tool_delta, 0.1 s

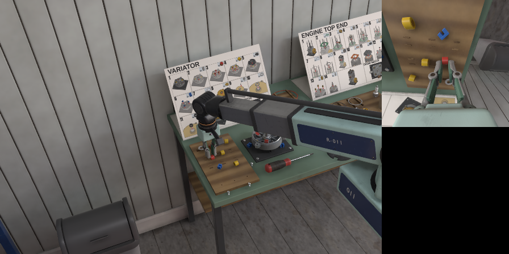R -41 1090 1221, 0 100 0, -89 0 -45, 13. Base. Camera 1120, -7 62 78, 99 11 0

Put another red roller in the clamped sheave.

R501498466500500500494 B500500500
